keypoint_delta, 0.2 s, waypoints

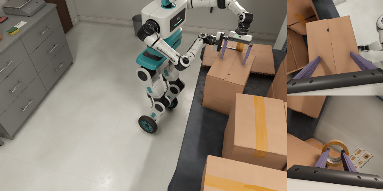R 606 967 1387, 90 0 -44, 16 -93 33, 49. L 514 951 1216, -18 94 -30, -85 0 52, 128. Base. Camera 1248, -4 71 70, 100 6 0

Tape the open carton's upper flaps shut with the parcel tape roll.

R506533501487528478500470497 L500506500498500502506499498 B500500500
